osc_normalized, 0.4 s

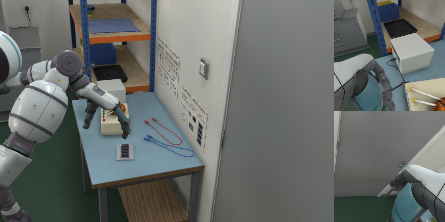R 656 -111 1304, 0 0 -100, 100 0 0, 119, tips 21 -14 152, 30 130 154, 6 130 154. L 216 703 973, 37 6 -93, 56 -81 17, 0, tips 25 -48 133, 29 -65 135, 9 -56 78. Base. Camera 1094 -1122 1974, -19 86 -48, 97 24 4

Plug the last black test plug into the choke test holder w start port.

[0.000, 0.000, 0.000, 0.000, 0.000, 0.000, -1.00, 0.000, 0.000, 0.000, 0.000, 0.000, 0.000, 0.000, 0.000, 0.000, 0.012, 0.001, -0.001, 0.000, 0.000, 0.000, 0.99, 0.000, 0.000, 0.000, 0.000, 0.000, 0.000, 0.000, 0.000, 0.000, 0.000, 0.000, 0.000]
